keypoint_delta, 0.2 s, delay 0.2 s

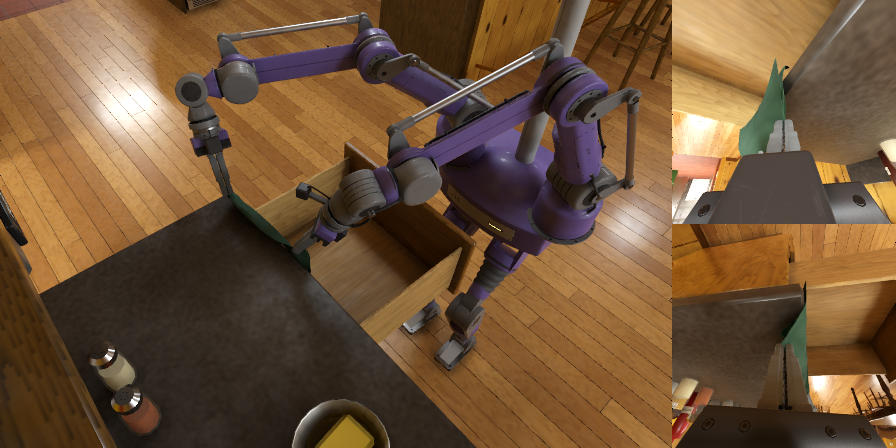R -252 827 794, 23 88 -42, 89 -1 46, 2. L -71 829 627, -53 84 13, -24 0 -97, 2. Camera 1149, 1 77 64, 100 -1 0

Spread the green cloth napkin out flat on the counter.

R461526445462488477453497473 L439521431500500504498500496
